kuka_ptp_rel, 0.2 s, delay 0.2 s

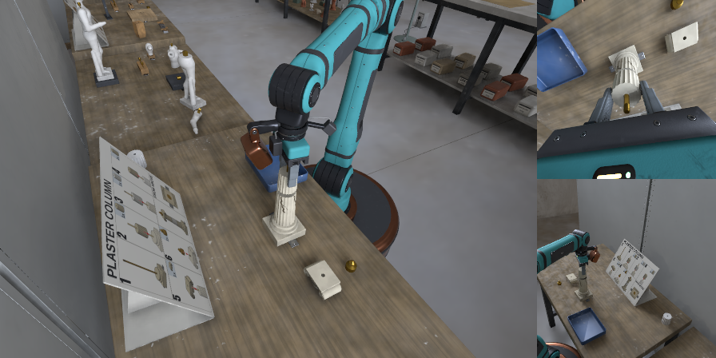R joints -13 -17 114 0 83 41, 472 93 213, 0 0 -100, 48 88 0, 46. Camera 913 439 717, -54 -50 -68, -69 72 2

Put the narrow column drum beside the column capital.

PTP_REL {A1 0.06, A2 -0.07, A3 -0.53, A4 0.00, A5 0.59, A6 -0.06}
GRIP(42.3)
